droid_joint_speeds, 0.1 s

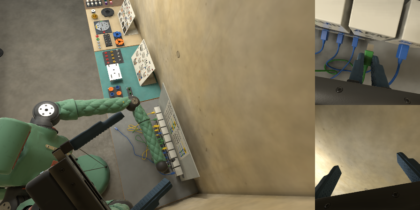R joints 113 1 0 83 42 -102 31, 634 -123 2211, 77 64 0, 59 -72 -36, 110. L joints 71 23 -94 87 52 -76 88, 863 13 993, 32 10 -94, 29 -96 0, 15. Torso joints 930. Base. Camera 636 -172 2463, 9 45 -89, 100 -1 10

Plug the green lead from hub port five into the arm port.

[0.00, 0.00, 0.00, 0.00, 0.00, 0.00, 0.00, 0.00, 0.03, 0.01, -0.03, -0.04, -0.06, -0.03, -0.03, 1.00, 0.000, 0.000, 0.000, 0.00]
